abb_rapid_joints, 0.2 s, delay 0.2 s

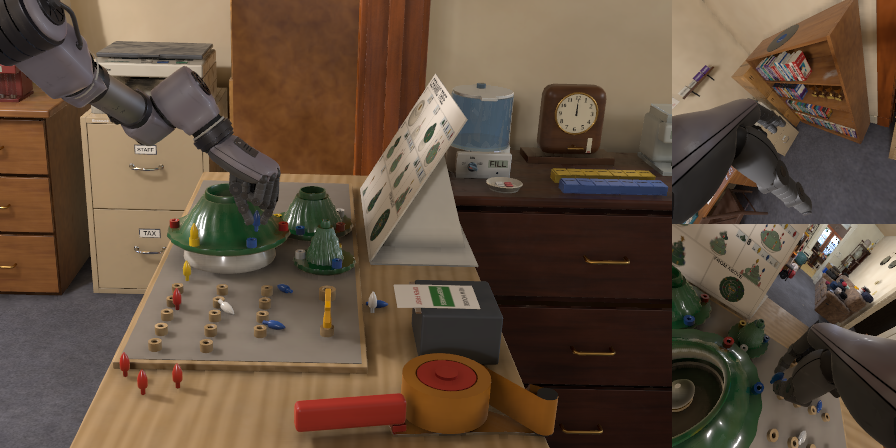R joints -42 33 104 -17 -57 98, 210 -516 980, 1 -1 -100, 42 -91 2, 0, tips 15 36 124, 21 57 126, 5 45 63, -12 43 56, -28 40 51. L joints -5 128 127 86 -36 55, 488 386 1467, 0 0 -100, -100 0 0, 96, tips 15 12 123, 26 -105 124, 5 -106 125, -16 -106 122, -40 -102 103. Torso joints 804. Base. Camera -838 -1246 1439, 82 46 -34, 50 -87 3
T_ROB_R: MoveAbsJ [-42.2,32.9,104.3,-16.9,-57.3,98.0], vmax, fine, tool0;
T_ROB_R: g_MoveTo 0.0;
T_ROB_R: Set_thumb [14.5,35.7,123.7];
T_ROB_R: Set_index [21.3,56.6,125.5];
T_ROB_R: Set_middle [5.0,44.8,62.8];
T_ROB_R: Set_ring [-11.8,43.2,55.9];
T_ROB_R: Set_little [-27.8,40.4,50.9];
T_ROB_L: MoveAbsJ [-5.1,128.3,127.4,85.8,-35.7,54.7], vmax, fine, tool0;
T_ROB_L: g_MoveTo 96.0;
T_ROB_L: Set_thumb [15.0,12.0,123.1];
T_ROB_L: Set_index [25.9,-105.4,124.4];
T_ROB_L: Set_middle [5.0,-106.2,125.3];
T_ROB_L: Set_ring [-16.1,-106.3,121.7];
T_ROB_L: Set_little [-39.7,-102.0,103.2];
Set_torso [803.5];
Set_base [0.0,0.0,0.0];

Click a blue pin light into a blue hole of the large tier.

T_ROB_R: MoveAbsJ [-42.2,32.2,104.0,-17.9,-53.7,94.7], vmax, fine, tool0;
T_ROB_R: g_MoveTo 0.1;
T_ROB_R: Set_thumb [17.9,49.7,119.0];
T_ROB_R: Set_index [20.3,42.5,119.6];
T_ROB_R: Set_middle [5.0,44.3,63.5];
T_ROB_R: Set_ring [-11.7,42.8,55.8];
T_ROB_R: Set_little [-27.6,40.5,50.9];
Set_base [-0.1,0.2,0.0];
